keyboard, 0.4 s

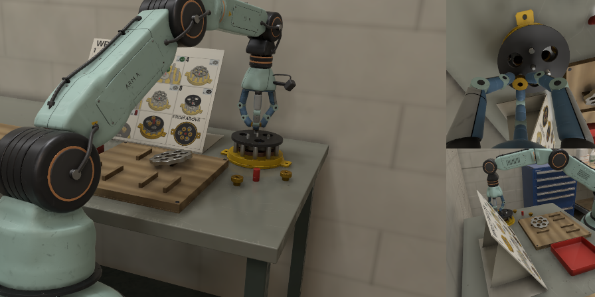R 106 316 1217, 0 100 0, -91 0 -42, 22, tips 0 -20 146, 16 9 146, -16 10 146. Base. Camera 409, 2 31 95, 100 -6 0

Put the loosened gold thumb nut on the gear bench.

> s1 q8 x15 thumb 0 -3 2 index 3 2 3 middle -5 1 2
